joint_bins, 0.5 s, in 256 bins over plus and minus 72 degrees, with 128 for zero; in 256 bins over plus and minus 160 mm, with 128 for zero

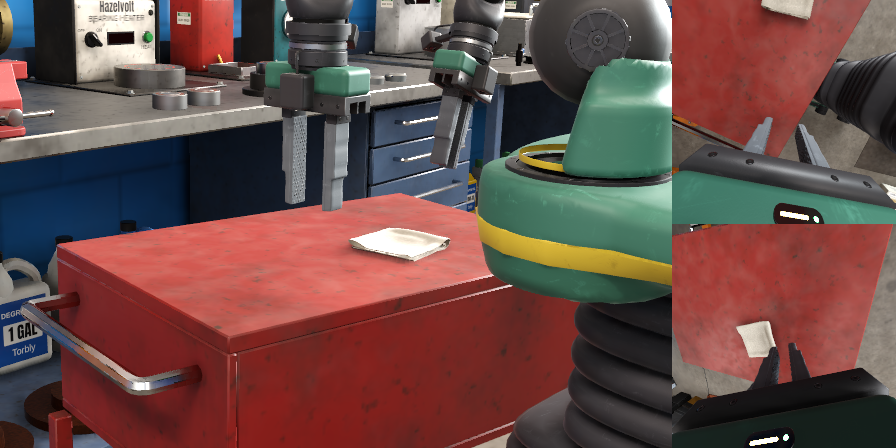R joints 19 38 8 96 17 54 -30, 508 -219 930, -3 32 -95, 11 -94 -33, 18. L joints 26 25 41 121 -25 42 -53, 422 141 941, 0 0 -100, -99 -11 0, 41. Torso joints 641. Base. Camera -322 921 1181, 65 -72 -24, -73 -68 3

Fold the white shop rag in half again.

124 124 126 129 124 128 133 42 128 128 128 128 128 128 128 95 128 128 128 128
